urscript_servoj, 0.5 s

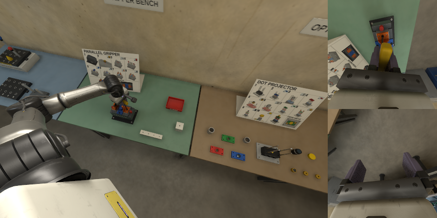R joints -32 103 8 120 88 -63 35, 368 -456 409, 0 0 -100, 0 -100 0, 94. L joints -22 57 3 108 -126 80 113, 308 499 228, 0 0 -100, -99 -16 0, 17. Torso joints 673. Base. Head 45 64. Camera 204 44 941, 31 31 -90, 71 -71 0
servoj([-0.5542, 1.8039, 0.1312, 2.0986, 1.5274, -1.0969, 0.6181]) # right
rq_move(0) # right
servoj([-0.3881, 1.0015, 0.0524, 1.8865, -2.1942, 1.4043, 1.9714]) # left
rq_move(208) # left
set_torso([0.673])
set_base([0.000, 0.000, 0.0000])
set_head([0.7840, 1.1187])

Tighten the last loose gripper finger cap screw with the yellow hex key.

servoj([-0.5572, 1.8055, 0.1330, 2.0983, 1.5281, -1.0950, 0.6187]) # right
servoj([-0.3604, 0.8842, 0.1179, 1.8685, -2.2743, 1.4928, 2.4166]) # left
rq_move(234) # left
